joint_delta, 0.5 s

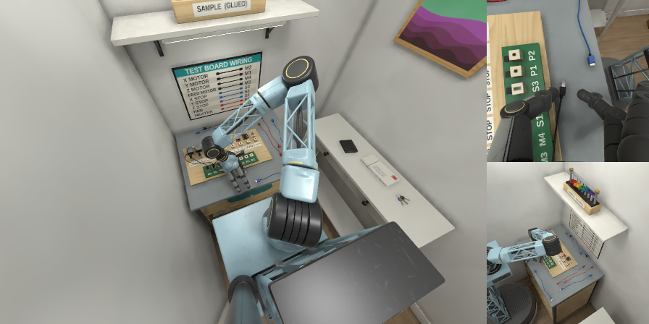R joints 35 70 62 132 -83 85 -77, 453 12 56, -14 -48 -86, -97 23 3, 34, tips 0 -29 176, 30 123 159, 0 28 178, -30 125 157. Torso joints 612. Base. Camera 5 178 899, 50 -20 -84, -37 -93 0

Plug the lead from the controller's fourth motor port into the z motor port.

R499506496498493499500499t500500500i500503497m500500500r500500500 B500500500
